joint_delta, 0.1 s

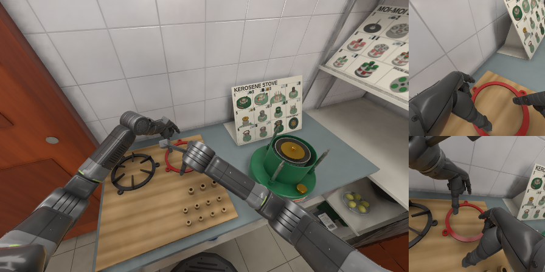R joints 40 2 -59 100 7 -88 77, 442 116 110, 4 34 -94, 99 -10 0, 72, tips 15 -12 123, 15 105 124, 6 44 74, -10 41 66, -21 39 59. L joints 36 33 -29 92 47 -68 28, 549 186 109, -3 -34 -94, -99 10 -1, 72, tips 15 12 123, 15 -105 124, 6 -43 74, -10 -40 66, -22 -39 60. Torso joints 386. Base. Head 5 45. Camera 69 10 631, 70 6 -71, 9 -100 0

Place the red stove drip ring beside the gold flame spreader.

R503501504490505507497501t500500500i500500500m500500500r500500499l500500500 L507493496485500502495501t500500500i500500501m500500500r500500500l501501501 B499500500
